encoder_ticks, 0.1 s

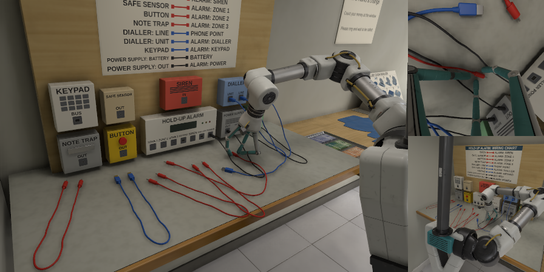R joints 132 31 -110 105 -88 76 -100, 604 -55 11, 34 -5 -94, 93 -13 34, 29, tips 0 -19 167, 19 11 200, -19 11 200. Torso joints 172. Base. Camera -26 717 495, 67 -63 -39, -67 -74 5
3555,2397,795,3246,1046,2911,915,29,0,-19,167,19,11,200,-19,11,200,172,0,0,2048

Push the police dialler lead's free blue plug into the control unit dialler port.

3570,2406,809,3245,1065,2923,883,30,0,-19,167,20,11,200,-20,11,200,172,0,0,2048
